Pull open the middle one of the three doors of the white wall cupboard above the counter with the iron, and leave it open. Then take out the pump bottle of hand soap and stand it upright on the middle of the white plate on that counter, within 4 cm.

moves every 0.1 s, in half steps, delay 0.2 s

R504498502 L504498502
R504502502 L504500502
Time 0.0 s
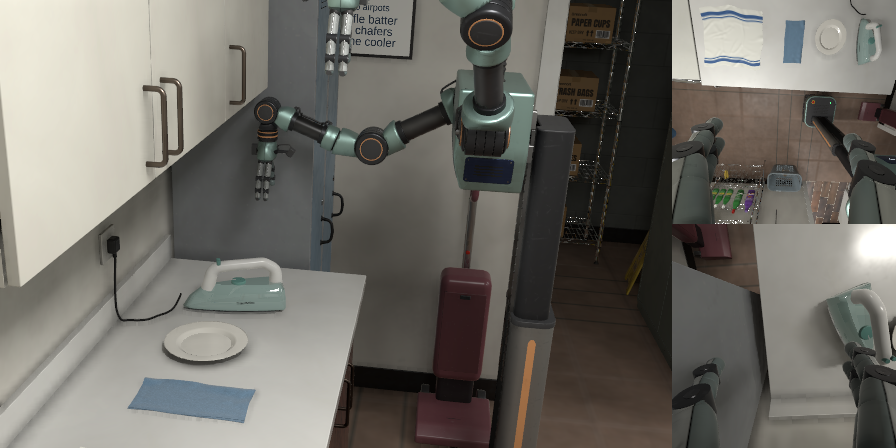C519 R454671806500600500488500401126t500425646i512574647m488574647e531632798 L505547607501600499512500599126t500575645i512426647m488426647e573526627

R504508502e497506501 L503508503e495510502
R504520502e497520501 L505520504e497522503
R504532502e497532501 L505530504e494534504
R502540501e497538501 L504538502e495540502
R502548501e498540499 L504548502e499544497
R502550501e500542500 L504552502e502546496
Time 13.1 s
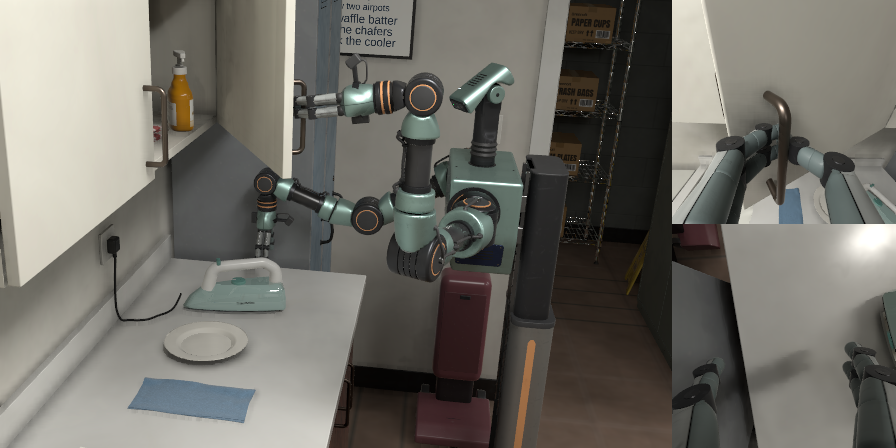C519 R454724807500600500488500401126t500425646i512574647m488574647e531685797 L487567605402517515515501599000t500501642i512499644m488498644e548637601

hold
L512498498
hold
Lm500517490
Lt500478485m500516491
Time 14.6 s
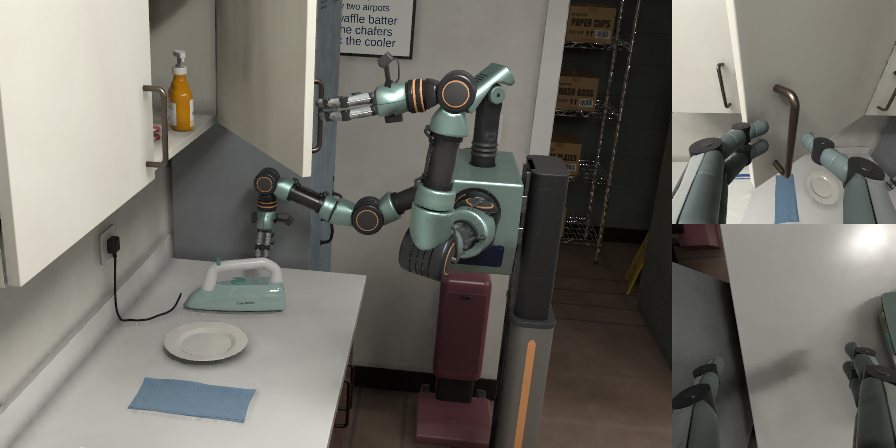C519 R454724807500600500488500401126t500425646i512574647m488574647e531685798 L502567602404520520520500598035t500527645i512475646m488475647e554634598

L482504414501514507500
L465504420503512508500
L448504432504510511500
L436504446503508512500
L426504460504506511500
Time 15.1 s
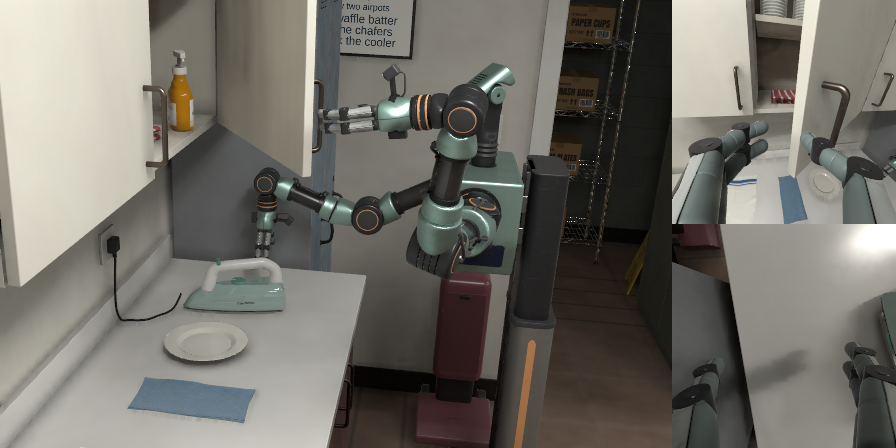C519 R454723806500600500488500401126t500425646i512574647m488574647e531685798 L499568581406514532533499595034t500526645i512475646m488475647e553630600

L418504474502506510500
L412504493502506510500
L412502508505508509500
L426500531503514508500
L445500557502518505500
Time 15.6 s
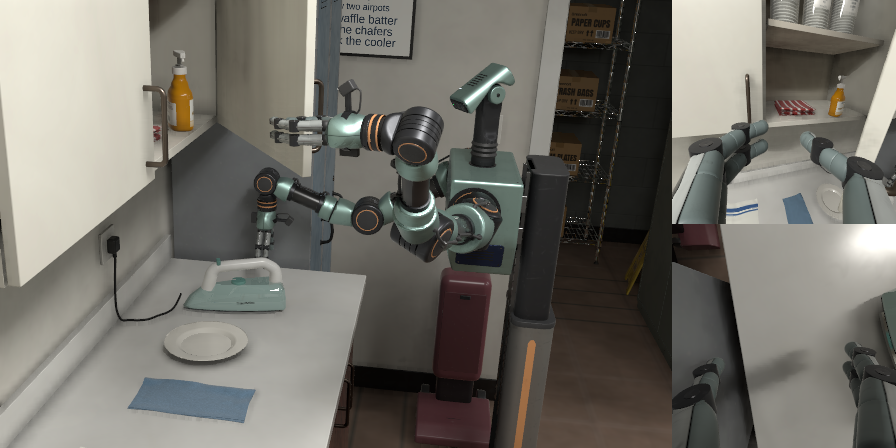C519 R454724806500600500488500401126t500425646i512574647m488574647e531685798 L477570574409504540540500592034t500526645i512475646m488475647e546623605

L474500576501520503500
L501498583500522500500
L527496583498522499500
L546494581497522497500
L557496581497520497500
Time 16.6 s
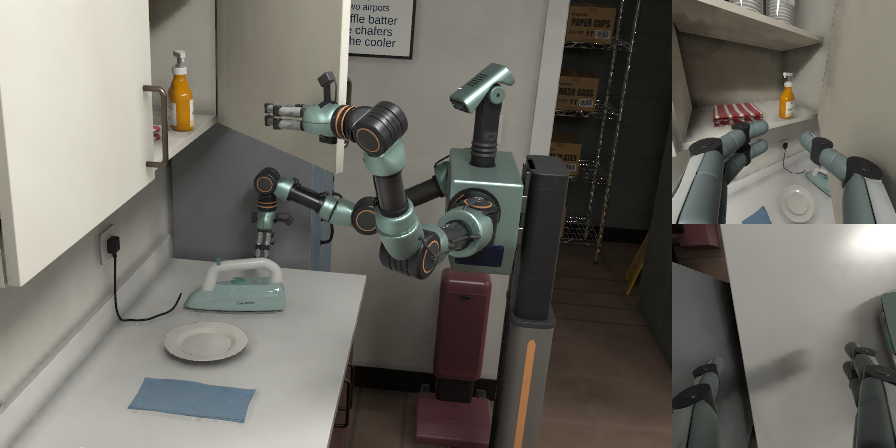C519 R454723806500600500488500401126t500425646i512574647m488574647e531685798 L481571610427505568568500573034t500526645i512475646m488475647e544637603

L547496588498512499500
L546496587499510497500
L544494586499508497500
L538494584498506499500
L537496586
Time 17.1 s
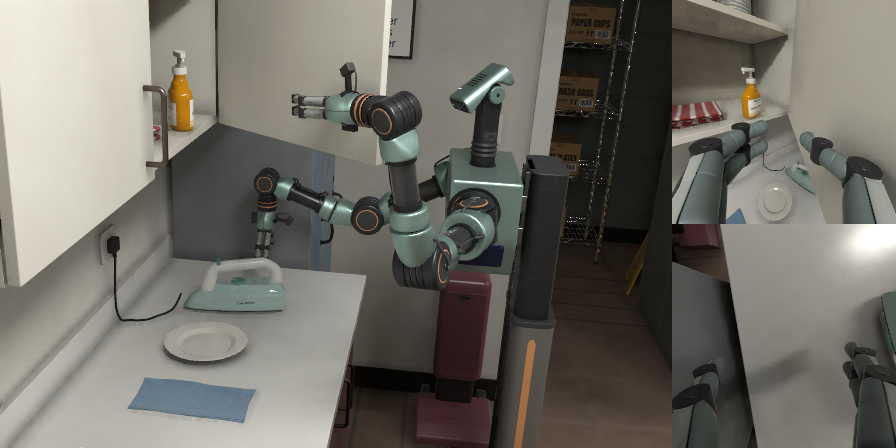C519 R454723806500600500488500401126t500425646i512574647m488574647e531685798 L492570632434509574574499567034t500526645i512475646m488475647e550641599

L536498585498502499500
L535498580498502499500
L531496574
L526498566
L525498559
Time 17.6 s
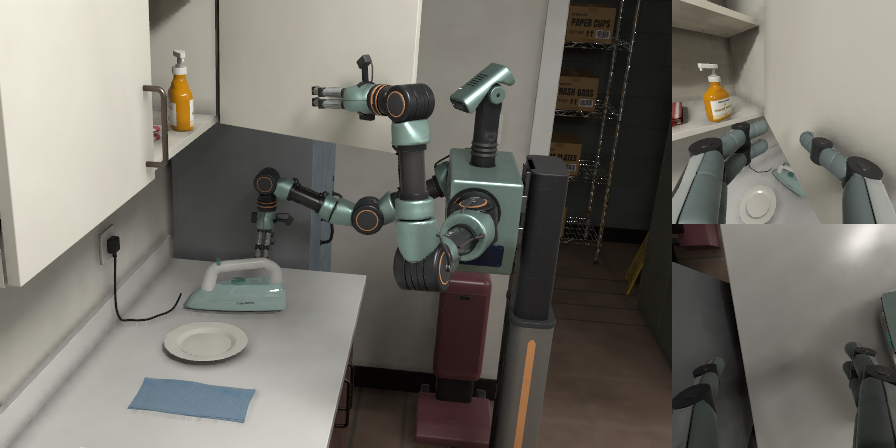C519 R454723806500600500488500401126t500425646i512574647m488574647e531685798 L500570654435510576576500565034t500526645i512475646m488475647e547642601

L523496549
L521496542502502501500
L514496532
L511500520
L508500512
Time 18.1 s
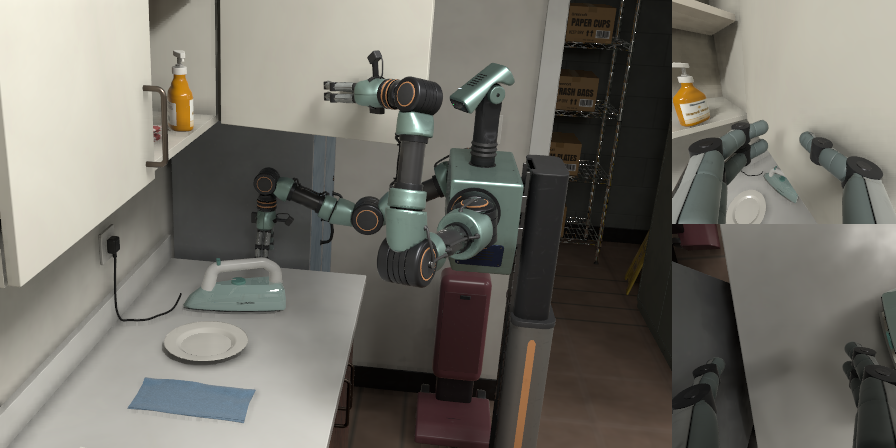C519 R454724806500600500488500401126t500425646i512574647m488574647e531685797 L505570667436510576576499564034t500526645i512475646m488475647e541641605

hold
hold
hold
hold
L493498495t500502500i500499500m500499500
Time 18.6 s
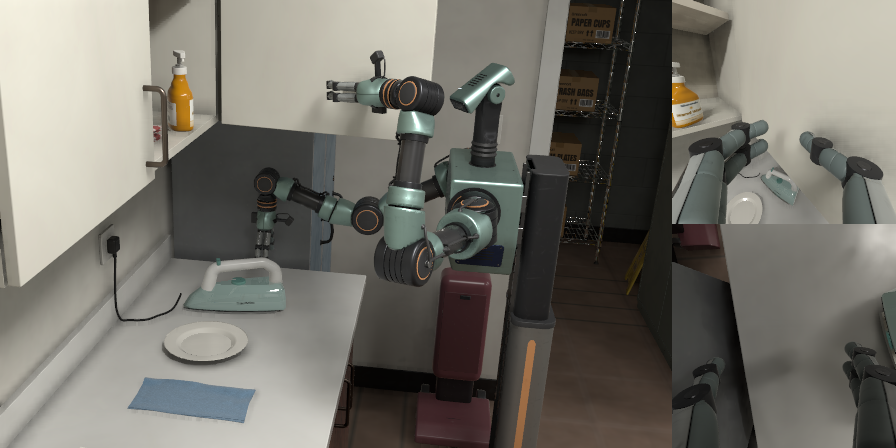C519 R454724806500600500488500401126t500425646i512574647m488574647e531685797 L506570668436510576577499564034t500526645i512475646m488475647e541641605

L478498484t500505500i500495500m500496500
L457498469497500501500t500505500m500495500
L440498457i500496500
L439498461498500499500t500507500i500493500m500493500
L444498467m500494500
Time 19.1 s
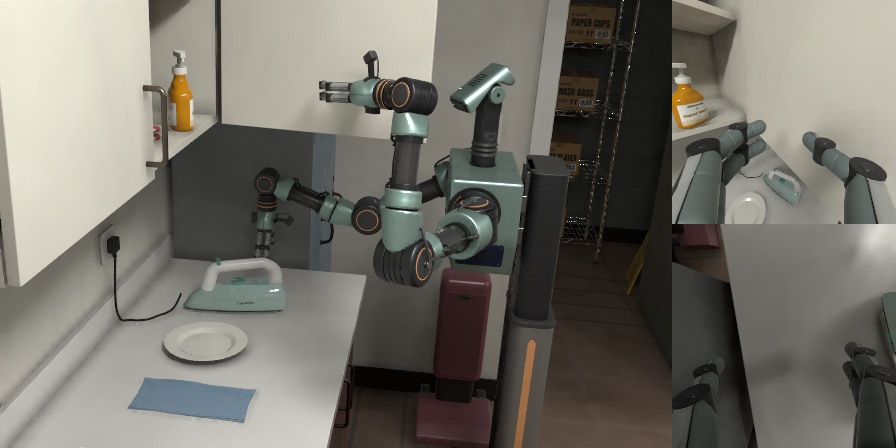C519 R454723806500600500488500401126t500425646i512574647m488574647e531685797 L499570663436510576577500564042t500530645i512471647m488471647e539642606

L449496472
L452496471t500503500i500496500m500496500
L452498471498500499500t500506500i500494500m500494500
L451500472m500494500
L449502472i500496500
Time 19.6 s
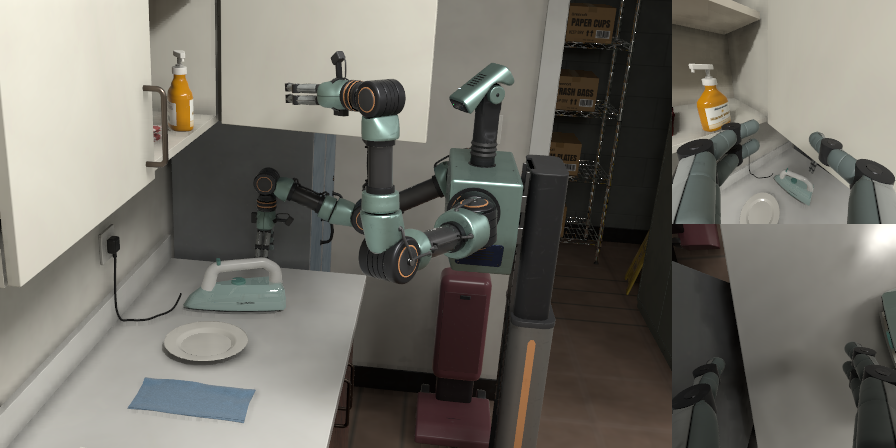C519 R454724807500600500488500401126t500425646i512574647m488574647e531685797 L484570654437511577577500564056t500537645i512464647m488464647e532641612

L450502470t500503500i500496500m500496500
L451500472t500506500i500493500m500494500
L452500475
L449502476t500504500m500496500
L447504477t500503500i500497500m500496500
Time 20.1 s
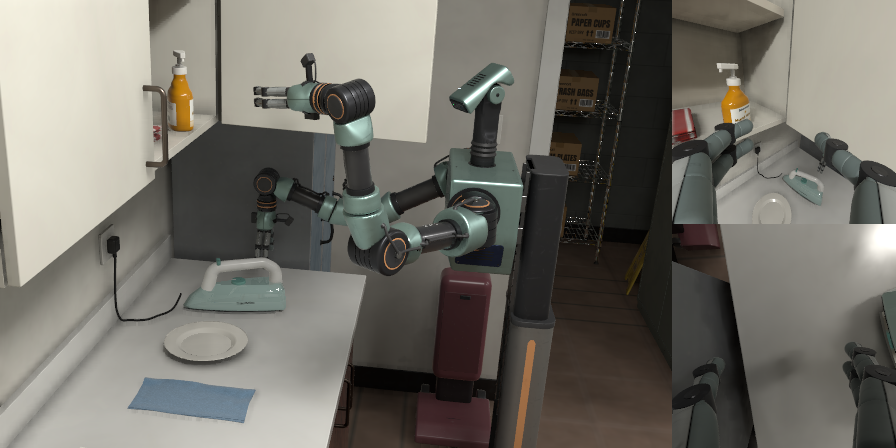C519 R454724806500600500488500401126t500425646i512574647m488574647e531685797 L470571645437512577577500563072t500545645i512456647m488456647e527638617

L444504483t500506500i500494500m500494500
L443504486501498503500
L445504492
L445506492t500503500i500498500m500497500
L434506498t500503500i500497500m500497500
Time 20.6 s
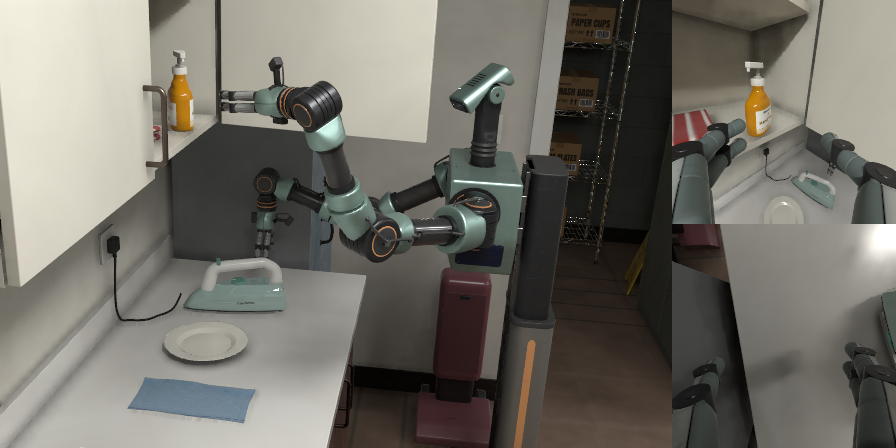C519 R454724806500600500488500401126t500425646i512574647m488574647e531685797 L455572640437511577577500563085t500552645i512449647m488449647e523633623

L426506505502500501500
L439506511
L463506510
L484502506
hold
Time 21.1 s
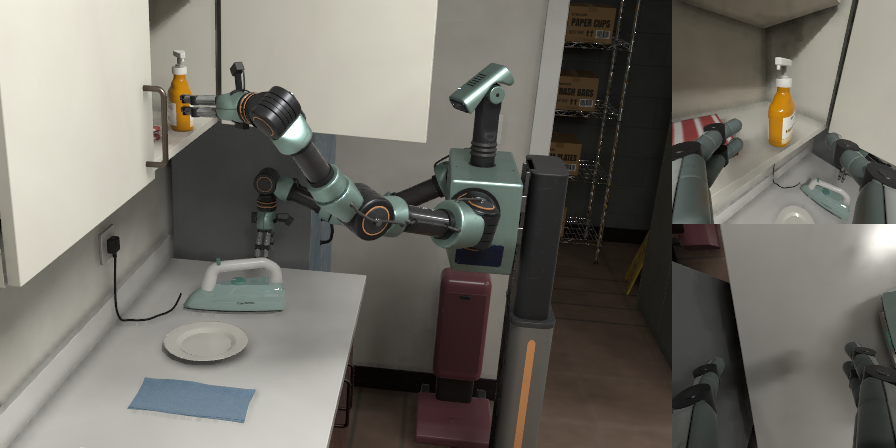C519 R454724807500600500488500401126t500425646i512574647m488574647e531685797 L437575640437510577578500563091t500555645i512446647m488447647e521623630

L506496502499498502500
L506498502
hold
hold
L499500513
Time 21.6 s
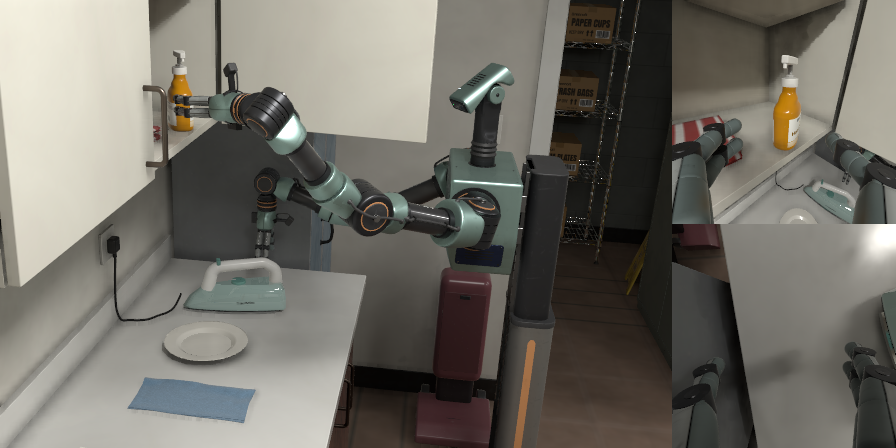C519 R454724806500600500488500401126t500425646i512574647m488574647e531685797 L436575640437510577577501564091t500555645i512446647m488447647e520623630

L493504525499498497500
L481512544496496494500
L470514559493496495500
L464514565495496496500
L464512563497498497500
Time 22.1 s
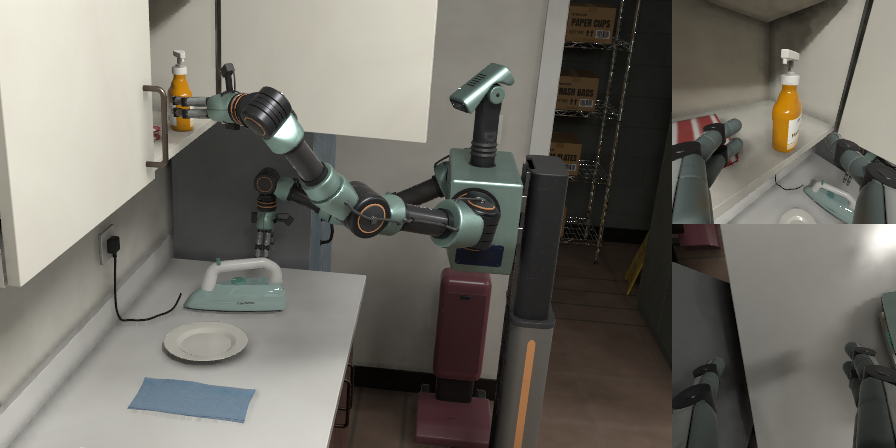C519 R454723806500600500488500401126t500425646i512574647m488574647e531685797 L433577645435513575576500565091t500555645i512446647m488447647e517626634

L466510553498498499500
L470508546t500494500i500504500m500504500
L478506532t500487500i500512500m500512500
L488502523t500487500i500512500
L494500513t500492500i500512500m500512500
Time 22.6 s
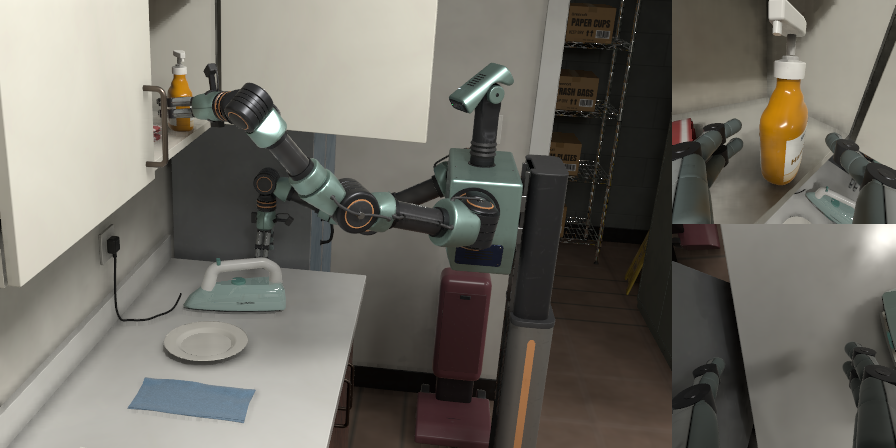C519 R454724807500600500488500401126t500425646i512574647m488574647e531685797 L422580659435515574575500566086t500552645i512448647m488449647e514625641

Li500512500m500512500
L503498503t500497500i500512500m500512500
L503496503t500494500i500512500m500512500
Lt500489500i500512500m500512500
Lt500488500i500505500m500506500
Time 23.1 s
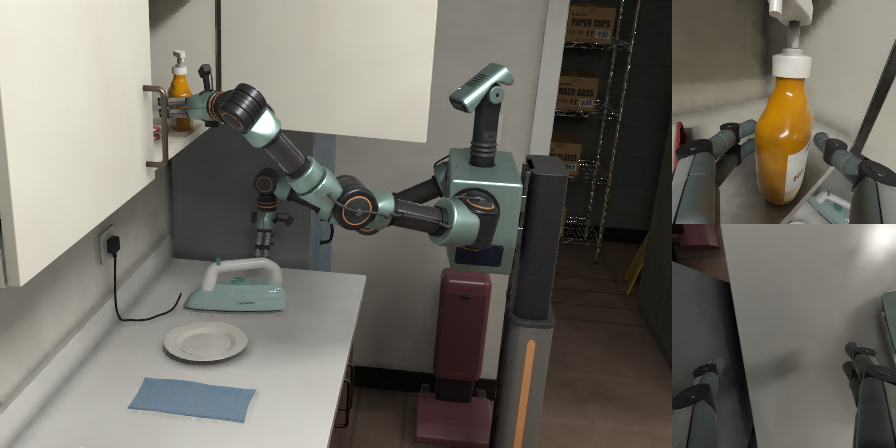C519 R454724806500600500488500401126t500425646i512574647m488574647e531686797 L420581661434515574575500566056t500540645i512467647m488467647e513625643

Lt500499500i500501500m500502500
Lt500488497i500510497m500511497
Lt500476492i500520493m500521493
Lt500467488i500526491m500527490
Li500524492m500525491
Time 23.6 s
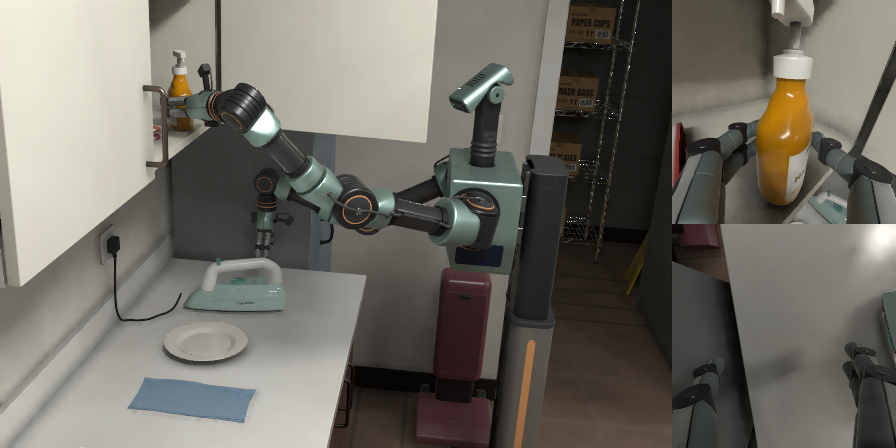C519 R454724807500600500488500401126t500425646i512574647m488574647e531685797 L420581661434515574575500566046t500536646i512473647m488472647e513624643

L508496501t500467488i500525491m500526491
hold
hold
hold
L506492502
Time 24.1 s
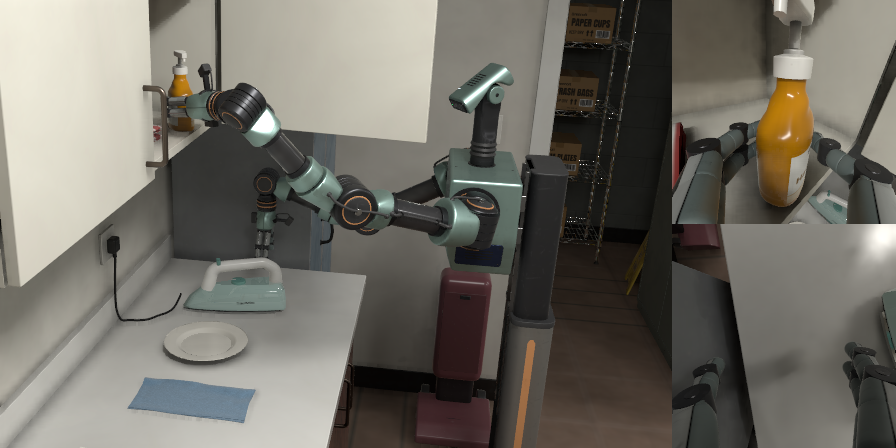C519 R454724807500600500488500401126t500425646i512574647m488574647e531686797 L420581661434515574575500566044t500534645i512474646m488473646e513625643

L507486503
L520476504
L534470506
L556474511
L573482518
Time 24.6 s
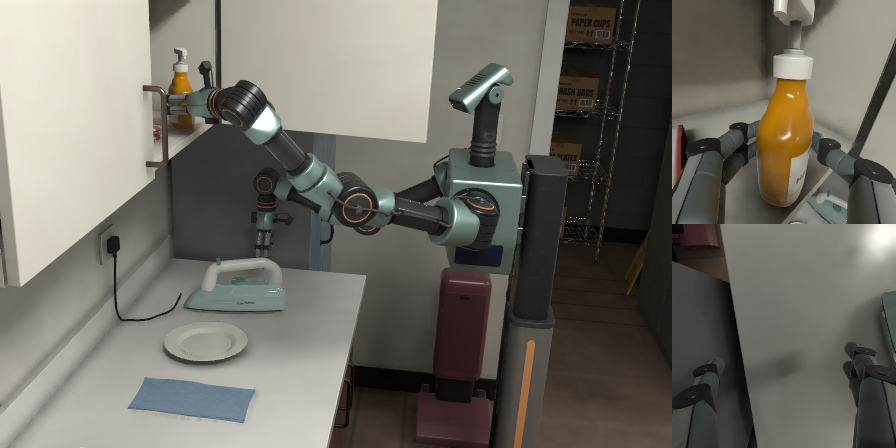C519 R454724806500600500488500401126t500425646i512574647m488574647e531686797 L422578661434515574575500566044t500534645i512474646m488473646e514624642

L586490522
L594494525
L584498523
L564500519
L537498511
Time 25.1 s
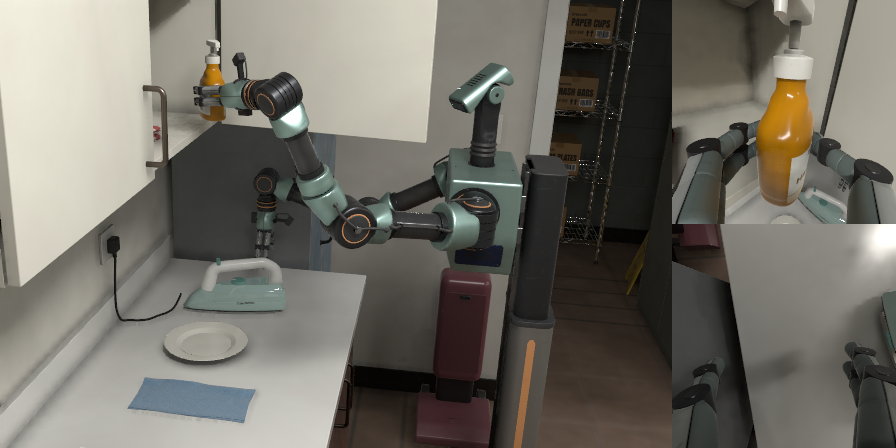C519 R454724806500600500488500401126t500425646i512574647m488574647e531686797 L441575666434515573574500567044t500534645i512474646m488473646e513638637

L515498506
hold
hold
L503506503
L504518506
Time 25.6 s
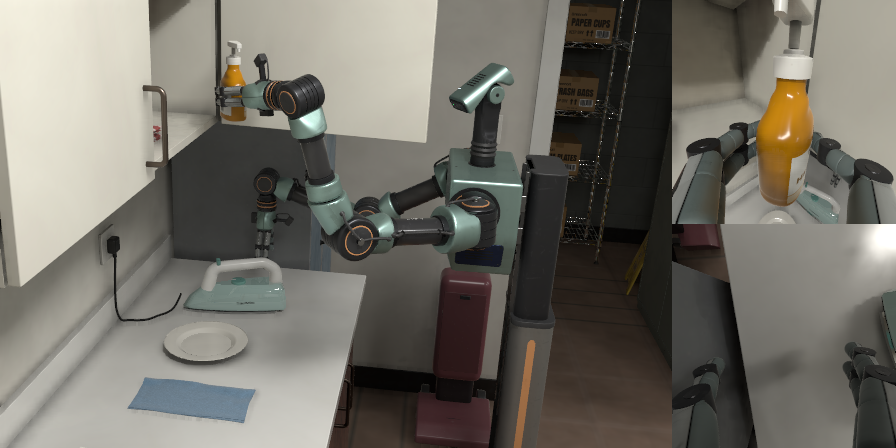C519 R454724807500600500488500401126t500425646i512574647m488574647e531685797 L447576668434515574575500567044t500534645i512474646m488473646e514640636

L503542508498500499500
L501558509
L497564512
L498560514
L499556513500500500500
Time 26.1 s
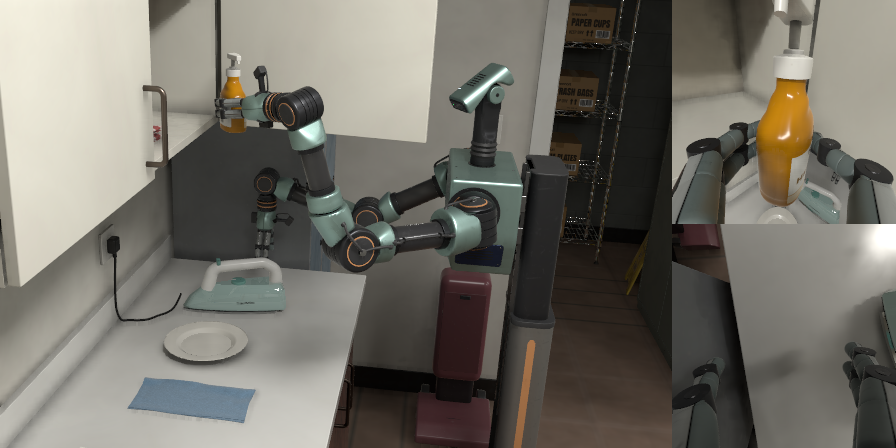C519 R454724807500600500488500401126t500425646i512574647m488574647e531685797 L447586669434516574575500567044t500534645i512474646m488473646e516651632

L499558513
L499560513500498500500
L499560513
L499558513
L498558514
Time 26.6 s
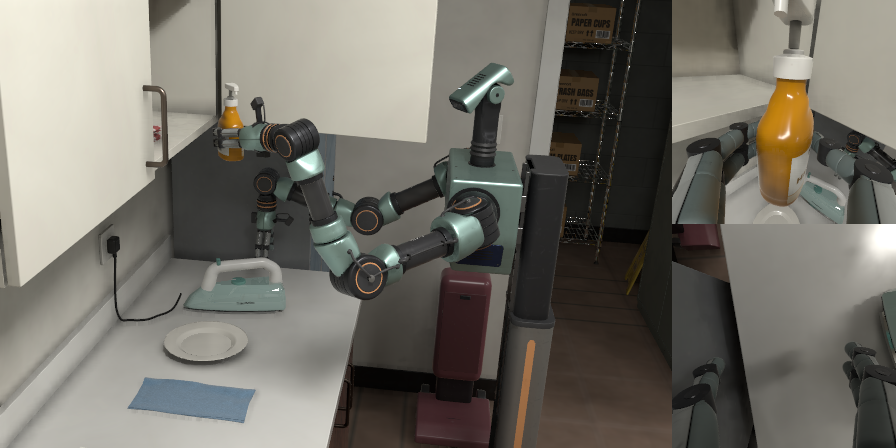C519 R454724806500600500488500401126t500425646i512574647m488574647e531685797 L445602672433516573574500567044t500534645i512474646m488473646e521664627

L496558515500500500500
L494562513500498500500
L495560511
L494560513500498500500
L494560515
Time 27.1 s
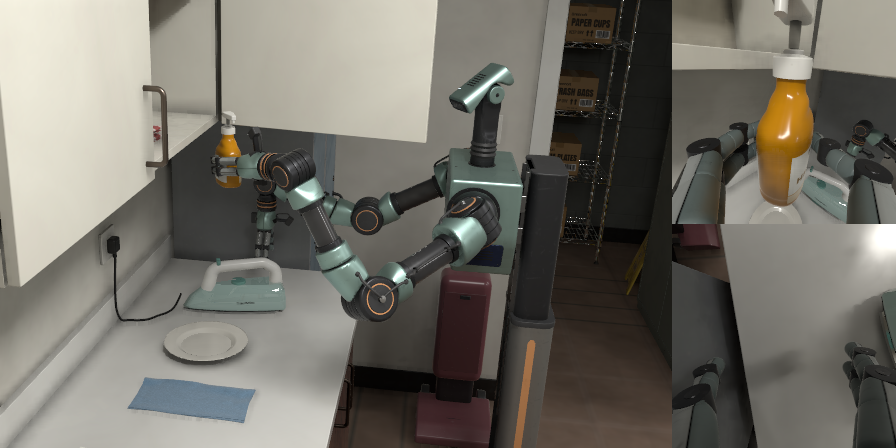C519 R454724807500600500488500401126t500425646i512574647m488574647e531685797 L443618675433516572573500568044t500534645i512474646m488473646e528675624

L496560515
L496558514500498500500
L496556514
L494558513500498500500
L494556513
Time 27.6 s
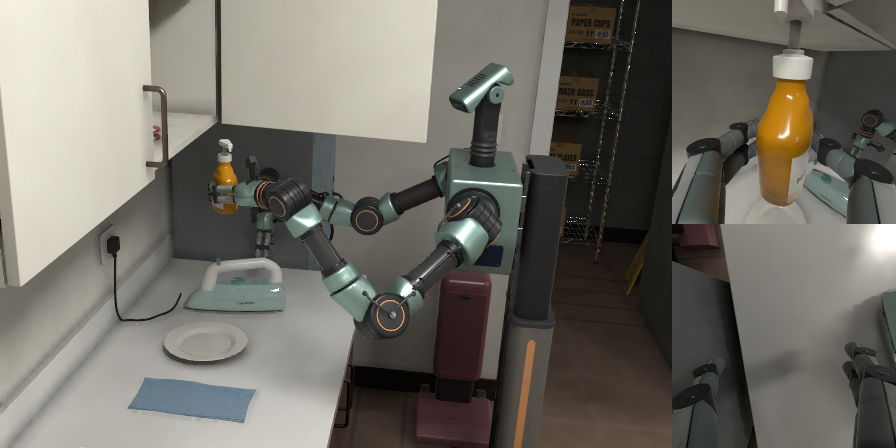C519 R454724806500600500488500401126t500425646i512574647m488574647e531685797 L441633678432516571572500569044t500534645i512474646m488473646e533683624

L494560513498498499500
L493558512
L493558512500498500500
L493558512500496500500
L494558513
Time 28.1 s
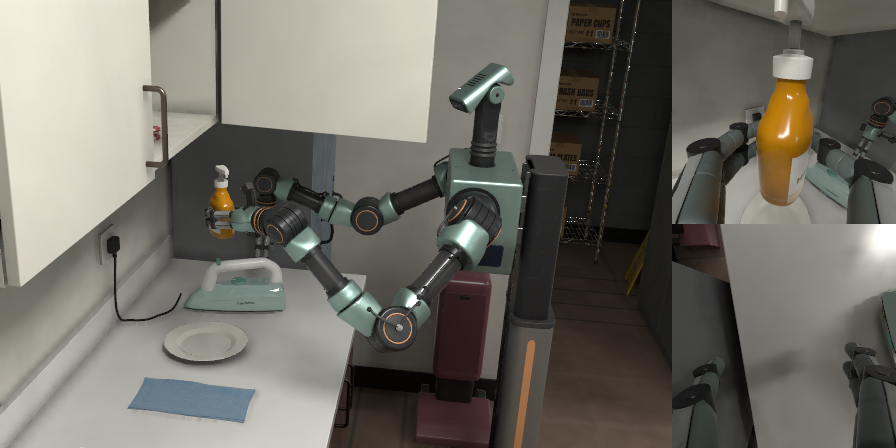C519 R454724806500600500488500401126t500425646i512574647m488574647e531685797 L438651681431516570571500570044t500534645i512474646m488473646e539693627

L495558511500498500500
L493560510500498500500
L493558510500496500500
L493558512
L493556512
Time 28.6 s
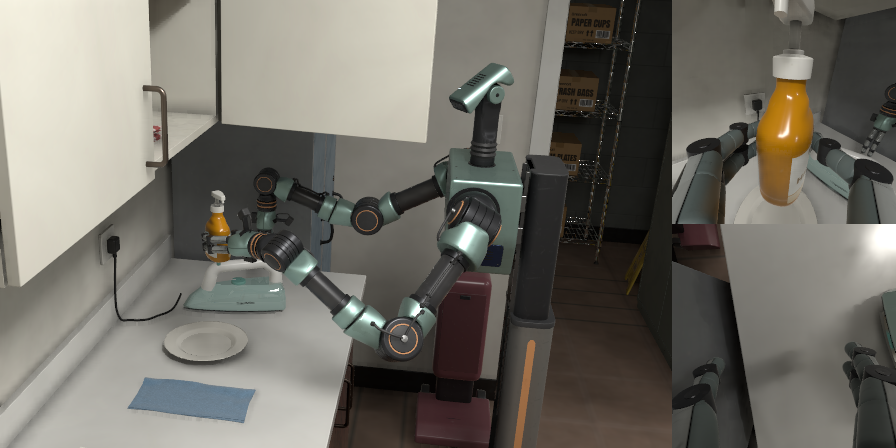C519 R454724806500600500488500401126t500425646i512574647m488574647e531685797 L435667684429516568569500572044t500534645i512474646m488473646e544701632

L494560513500498500500
L497560512500496500500
L497560512
L494556513499498502500
L495558511500496500500
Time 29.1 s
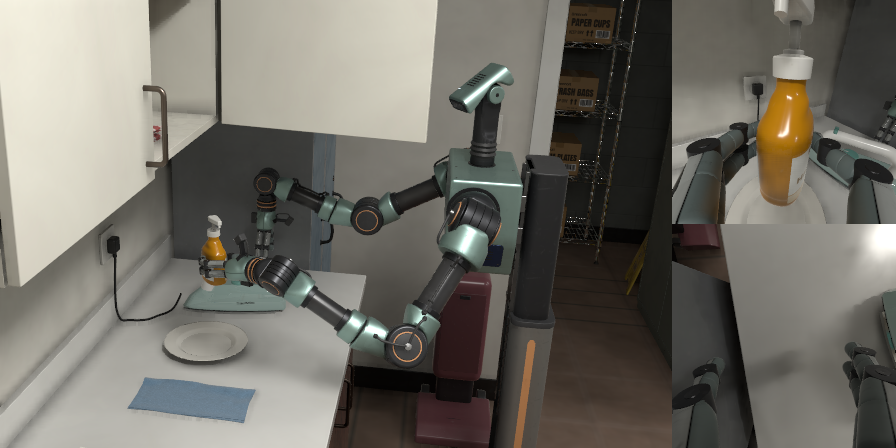C519 R454724807500600500488500401126t500425646i512574647m488574647e531685797 L433684687427516567567500574044t500534645i512474646m488473646e548707638

L495560511500496500500
L498556510
L499556508500498500500
L497562507500496500500
L496564509
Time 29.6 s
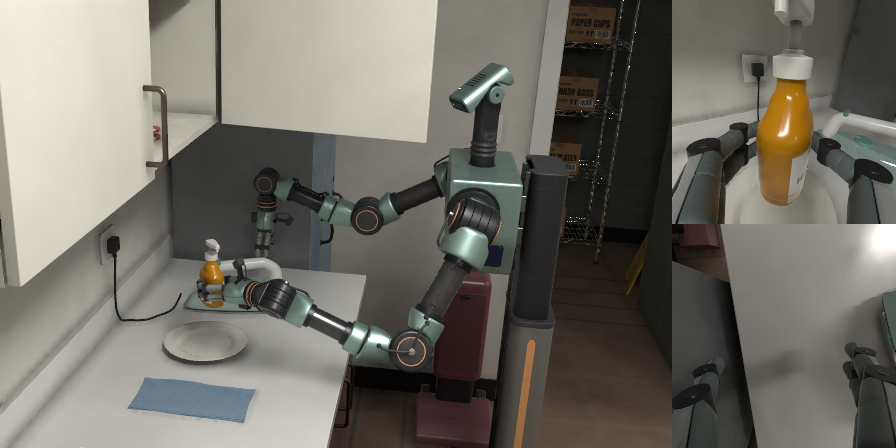C519 R454724807500600500488500401126t500425646i512574647m488574647e531685797 L431700689426516565566500575044t500534645i512474646m488473646e552712644

L498552510500498500500
L498528506
L501512503
hold
hold
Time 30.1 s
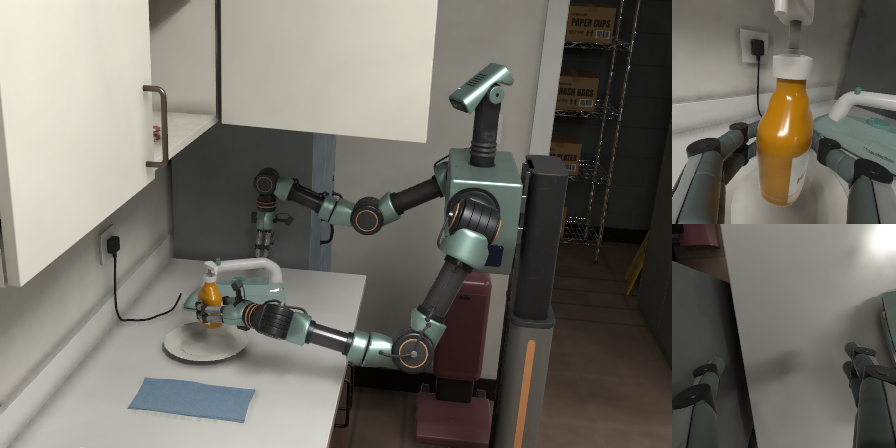C519 R454724807500600500488500401126t500425646i512574647m488574647e531685797 L430713691424516563564500577044t500534645i512474646m488473646e553714649

hold
hold
hold
L501494498
hold
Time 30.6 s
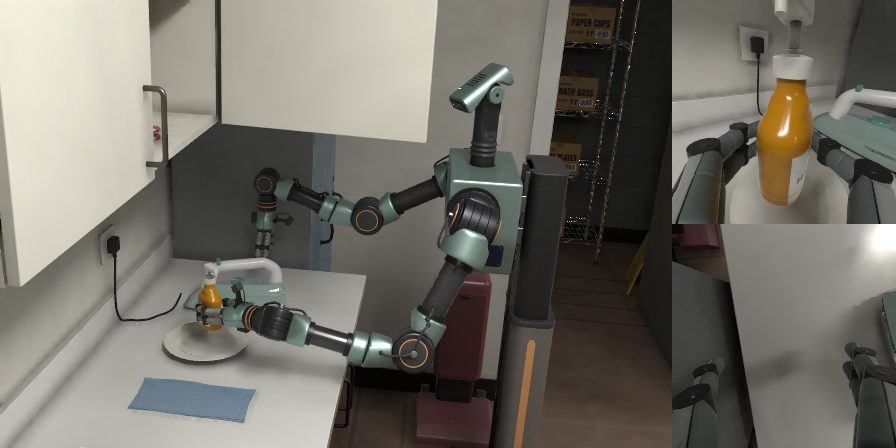C519 R454724807500600500488500401126t500425646i512574647m488574647e531685797 L430713691424516563564500577044t500534645i512474646m488473646e553714649

hold
L502496501
hold
L502498501
L502506501
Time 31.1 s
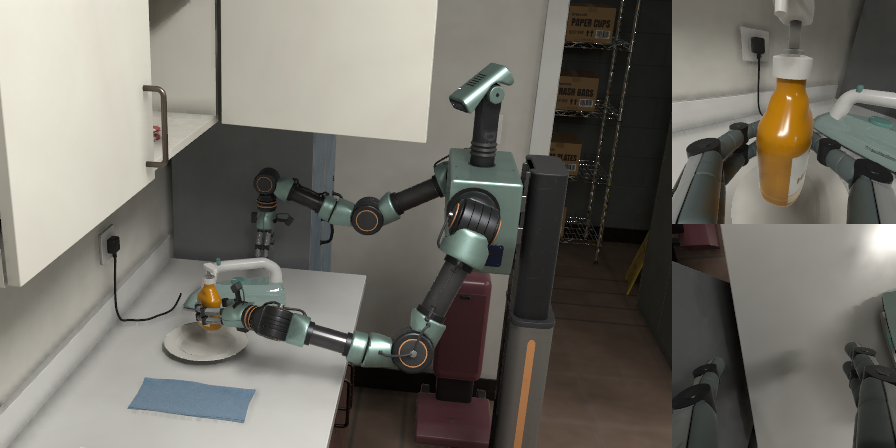C519 R454724807500600500488500401126t500425646i512574647m488574647e531685797 L429713691424516563564500577044t500534645i512474646m488473646e553714649

L501518498500498500500
L499536497
L499550497
L498546499501500503500
L500536500
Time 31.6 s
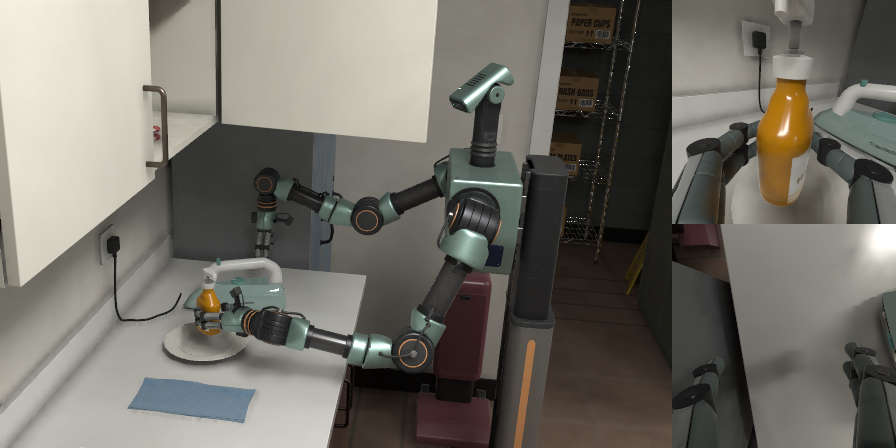C519 R454724807500600500488500401126t500425646i512574647m488574647e531685797 L429719690424516563564500577044t500534645i512474646m488473646e553715650

L502520501
L504510502t500475493i500519495m500520494
L504504502t500491499i500507499m500507499
Lt500501500i500499500m500499500
Lt500502500i500498500m500498500
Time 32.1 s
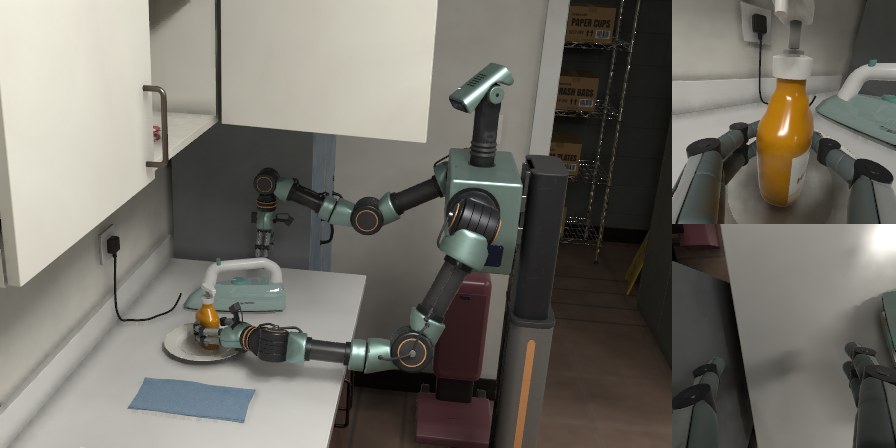C519 R454724807500600500488500401126t500425646i512574647m488574647e531685797 L428727690424515563564500577044t500534645i512473646m488473646e553715652

Lt500503500i500497500m500497500
Lt500503500i500497500m500496500
Lt500512500i500485500m500486500
Lt500519500i500478500m500479500
Lt500520500i500475500m500476500
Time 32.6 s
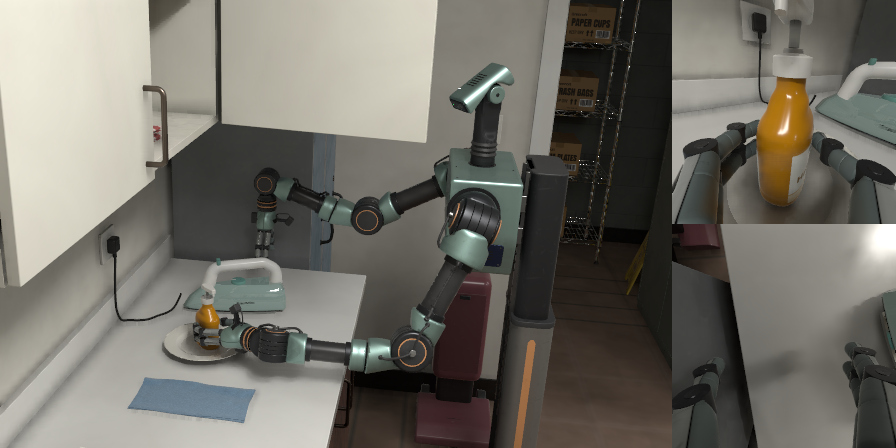C519 R454724807500600500488500401126t500425646i512574647m488574647e531685797 L428727690424515563564500577054t500539645i512469647m488468647e553715652

Lt500511500
Lm500492499
hold
hold
hold
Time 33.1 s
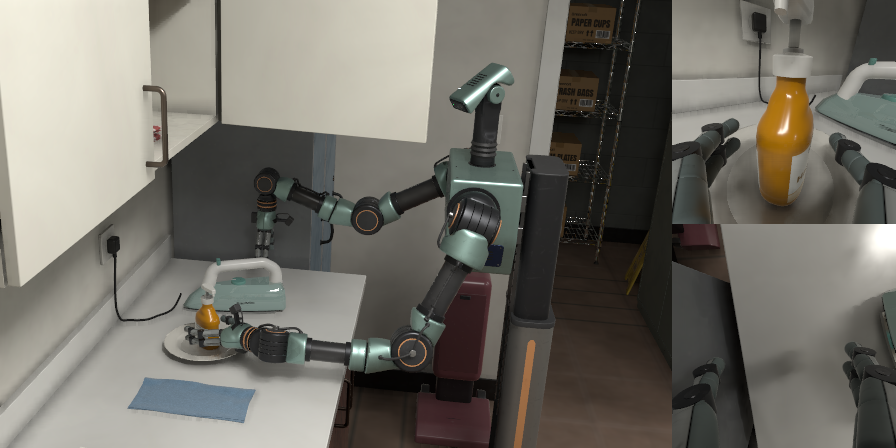C519 R454724807500600500488500401126t500425646i512574647m488574647e531685797 L428727690424515563564500577099t500559646i512442647m488443647e553715652

L504496500
L511492494
L520490484
L535484469
L551480457
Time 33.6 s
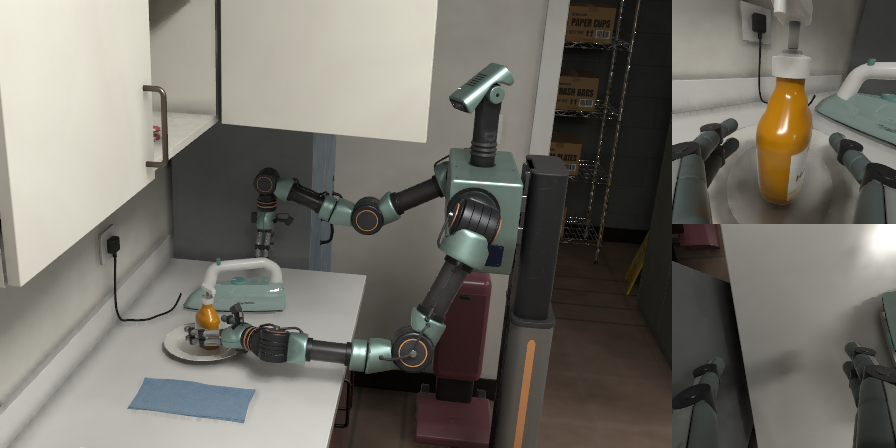C519 R454724807500600500488500401126t500425646i512574647m488574647e531685797 L430726689424515563564500577100t500559646i512442647m488442646e555715650

L564472447
L567466444
L569460445500500500500
L565458450
L552466464
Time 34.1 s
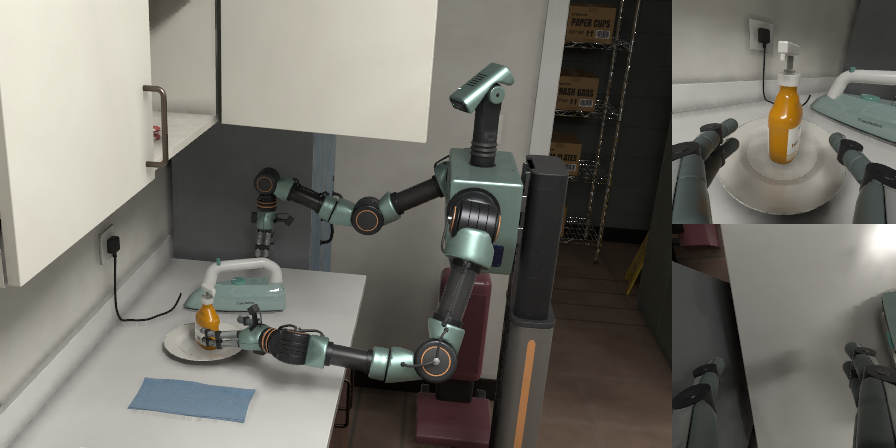C519 R454724806500600500488500401126t500425646i512574647m488574647e531685798 L444720677424516563563500577100t500559646i512442647m488442646e570712631

L536478476
L517490490
hold
hold
hold
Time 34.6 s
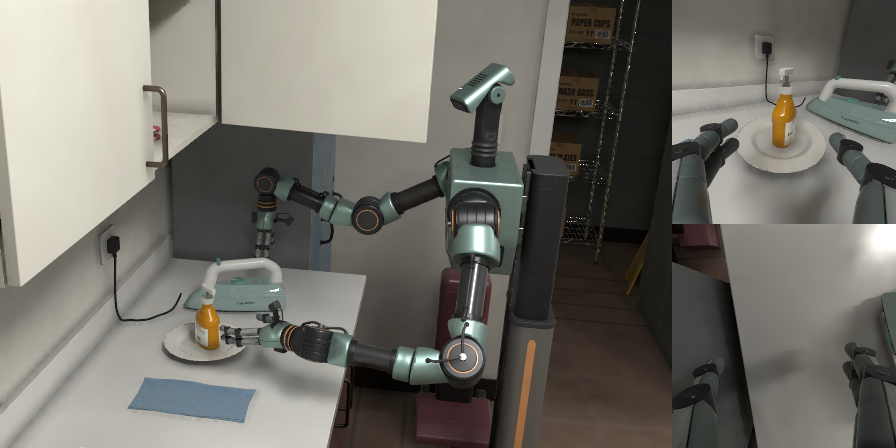C519 R454724806500600500488500401126t500425646i512574647m488574647e531685798 L453714670424516563563500577100t500559646i512442647m488442646e577705619

L504498502
hold
hold
hold
hold
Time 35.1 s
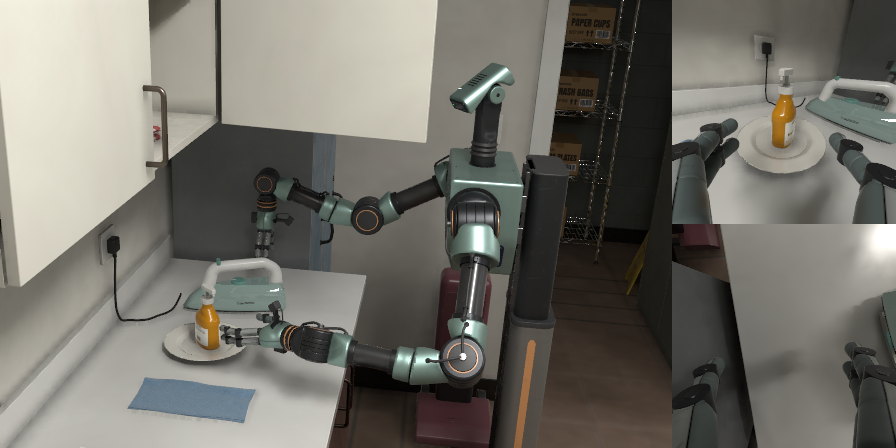C519 R454723806500600500488500401126t500425646i512574647m488574647e531685797 L453714670424516563563500577100t500559646i512442647m488442646e577705619

hold
hold
hold
hold
hold
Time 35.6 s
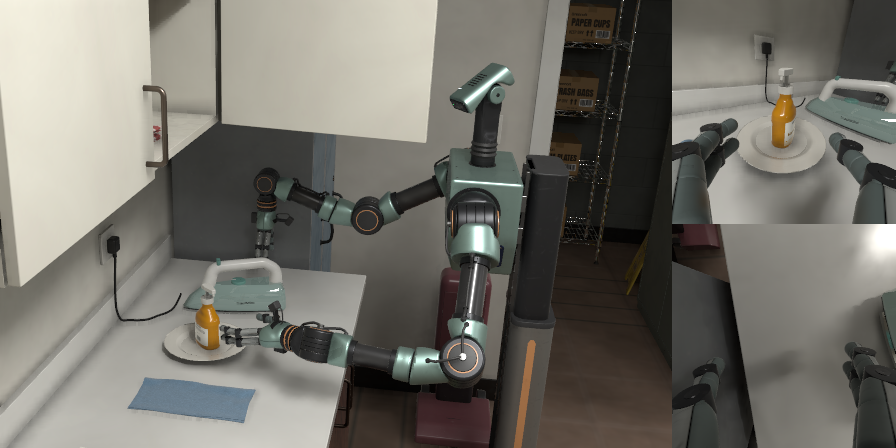C519 R454724806500600500488500401126t500425646i512574647m488574647e531685797 L453714670424516563563500577100t500559646i512442647m488442646e577705619

hold
hold
hold
hold
hold
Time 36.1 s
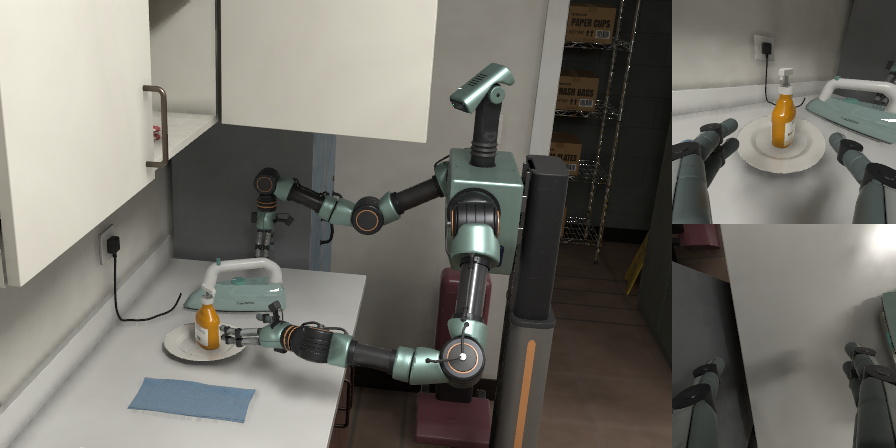C519 R454724806500600500488500401126t500425646i512574647m488574647e531685797 L453714670424516563563500577100t500559646i512442647m488442646e577705619

done
